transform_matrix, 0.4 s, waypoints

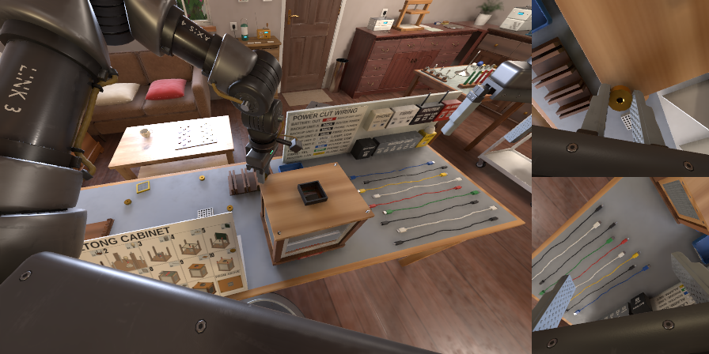R 520 -361 1232, 0 0 -100, 0 100 0, 110. L 471 95 1037, 0 0 -100, -98 20 0, 24. Base. Head 12 50. Camera 125 15 1455, 63 13 -77, 21 -98 0
right matrix: -1.000 0.000 -0.001 0.520 0.000 1.000 0.001 -0.361 0.001 0.001 -1.000 1.232; gripper: 0.110
left matrix: -0.203 -0.979 0.000 0.471 -0.979 0.203 0.000 0.095 0.000 0.000 -1.000 1.037; gripper: 0.024
base: 0.000 0.000 0.000
head: 0.207 0.874

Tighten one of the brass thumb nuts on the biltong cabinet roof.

right matrix: -1.000 0.000 -0.001 0.520 0.000 1.000 0.000 -0.360 0.001 0.000 -1.000 1.232
left matrix: -0.888 -0.461 0.000 0.470 -0.461 0.888 -0.001 0.097 0.001 0.000 -1.000 1.037; gripper: 0.013
